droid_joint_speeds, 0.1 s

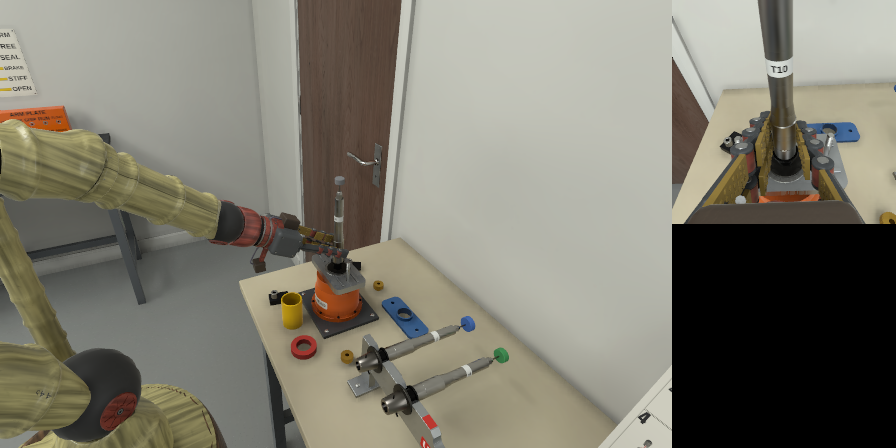R joints -28 -36 50 118 -105 31 125, 539 113 1003, 88 -10 -47, -12 -99 0, 25. Torso joints 57. Camera 130 -501 1506, 47 72 -51, 84 -54 2

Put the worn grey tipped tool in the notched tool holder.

[-0.01, 0.06, -0.27, 0.05, 0.27, -0.02, -0.31, 0.93, 0.001]
